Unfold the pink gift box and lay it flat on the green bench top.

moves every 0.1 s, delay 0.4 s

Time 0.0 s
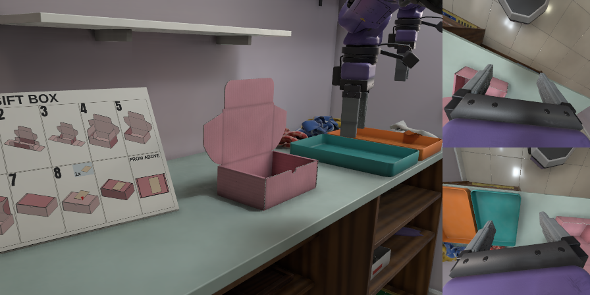C514 R629520554500600500455500410094e655447476 L566540457500600500456500410094e560475373

hold
B505500495
B517500481
R500500501 B534499462
B548498445
R497503505 L497503505 B557497435
B558496434
B553497440
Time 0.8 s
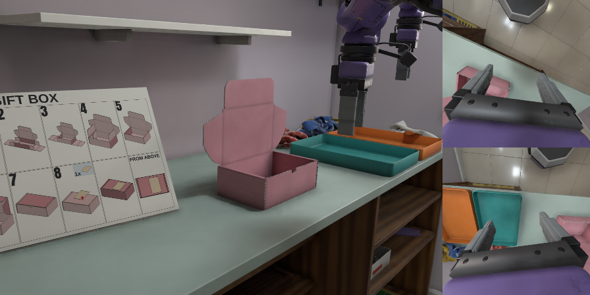C514 R632519558500600501450501414094e652447479 L563539466499600500450500413094e553475381

L503498499 B541498455
B524499475
R501498496 L501498497
R500498496 L501498495
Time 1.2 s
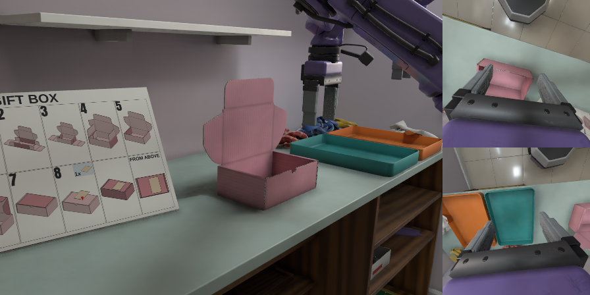C514 R638521575500600500436500424094e646447491 L555540495500600499436499423094e531475412

hold
hold
hold
L499501502
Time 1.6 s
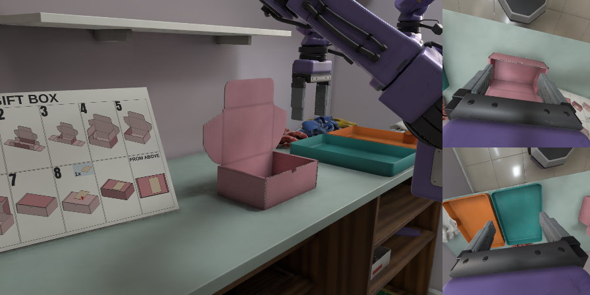C514 R640520576500600500433500425094e644447495 L554540500500600500434500425094e526475421

L500500500
hold
hold
hold
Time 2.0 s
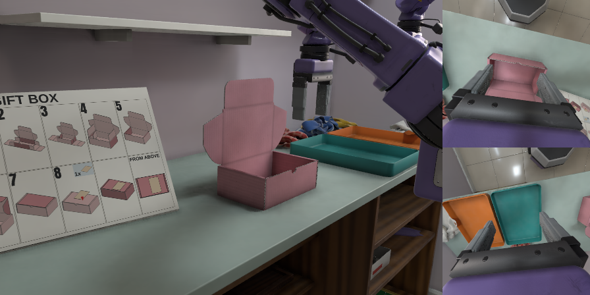C514 R639520577500600500433500425094e644447495 L554540500500600500434500425094e526475420

hold
R493501497499500500497e491502498 L497500498
R485502493499500501491e484504495 L493500496500500500496
R473504487498500502500 L487501494
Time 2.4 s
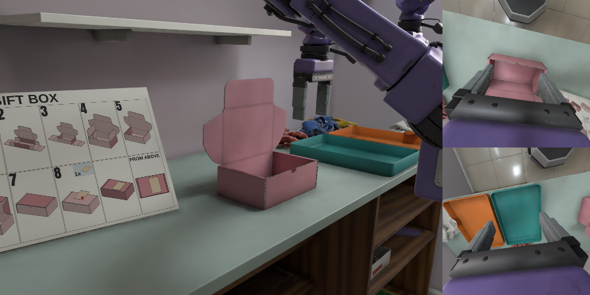C514 R640520576500600500433500425094e644447495 L554540499500600500434500425094e526475420

R463506482498500503494 L483502493500500500496
R455509477497500503500e486503487 L480504491
R452511475496500503493 L479505491500500500497
R451513474496500503500 L477506491
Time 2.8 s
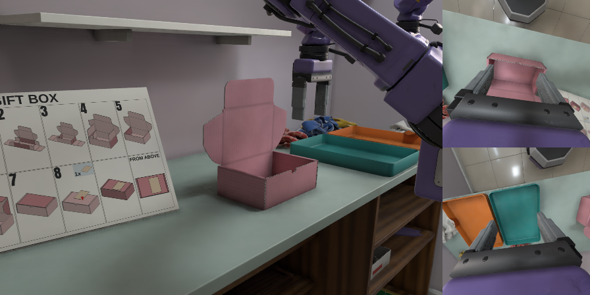C514 R634521574499600499433499425079e640448493 L551540498500600500434500425086e525475419

R451514475496500504494 L477506492500500500497
R452515476496500504500e487505492 L478507493
R453516476496500504493e493503496 L479508493500501500497
R454517474496500504500e501500500 L479509494
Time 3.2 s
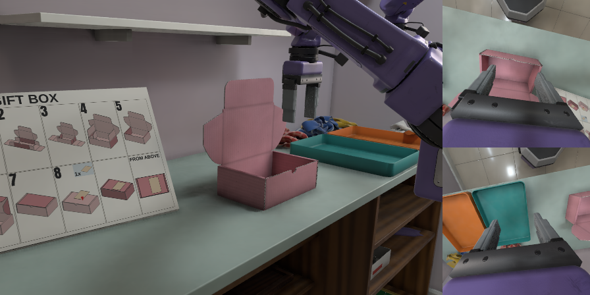C514 R620524566496600496433494426072e636449489 L545542495500600500434500425083e523477415

R454518472496501504493e506498502 L479509494500500500497
R454517472496501504500e507497507 L480509495
R453518474496500504494 L481508495500500501496
R453518475496500504500e503499514 L482509496
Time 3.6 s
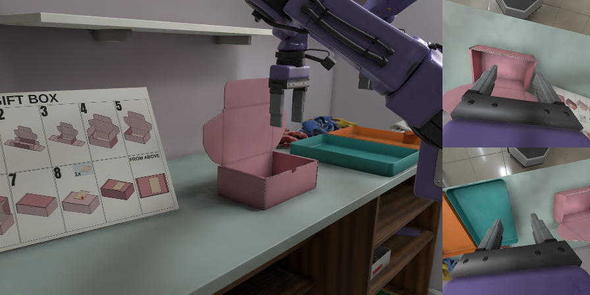C514 R604530558493599491434489426059e633450487 L538544493500600500433500426077e520478411

R454518476496500504492 L483510496500500500496
R455518476496500504500e498503514 L485510497
R455519476497500505493e494504515 L486510498500500500496
R455521476497500504500 L487512499
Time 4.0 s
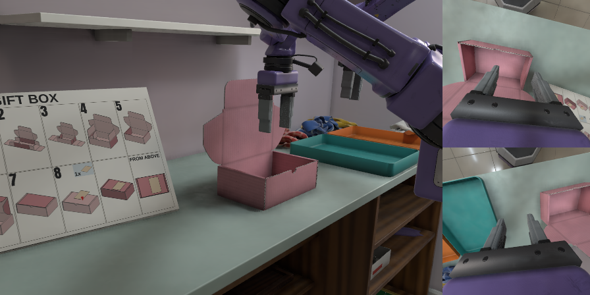C514 R589536549489598487434483427046e633450489 L531547491500600500433500425070e518480409

R455522476497500504493e488507516 L487514500500500500496
R456524476496500504500 L487516501
R456526476496500504493 L486517502500500500496
R458528475497500504500e481514515 L487518502
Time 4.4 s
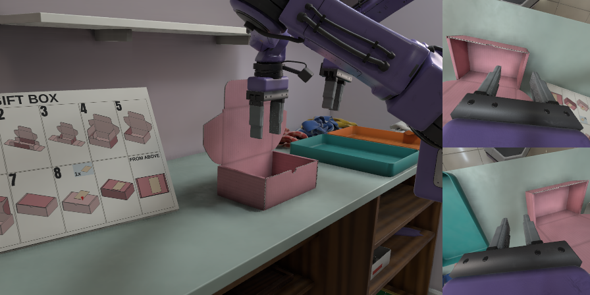C514 R574542540485597483435477428031e631451494 L526551490500600500433500425062e517482408

R459530474497500504493e483515519 L487519502500500501496
R461530474497500504500 L487520501
R461529475497501504497 L488521502500500500497
R463528476497500504500 L489520503
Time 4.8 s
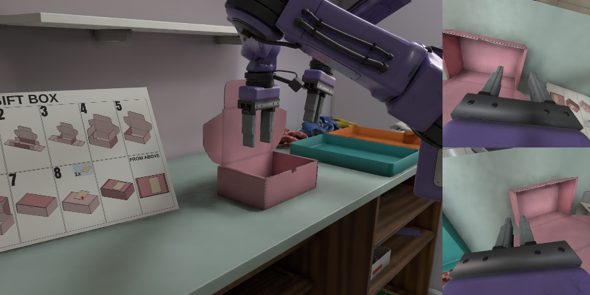C514 R557552531481596478436471429010e625456499 L521557491500600500433500425050e516485408

R465528477497500504495e481520514 L490519503
R470524481 L492516503
R477519486498501503500 L494513502
R486510492 L497507502
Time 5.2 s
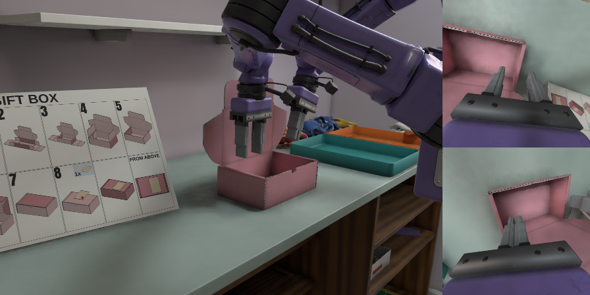C514 R544562522478594475437466430000e618462503 L517564492500600500433500425047e514488410

L499503500500500500503
R498500499
L500500500500500500495
hold
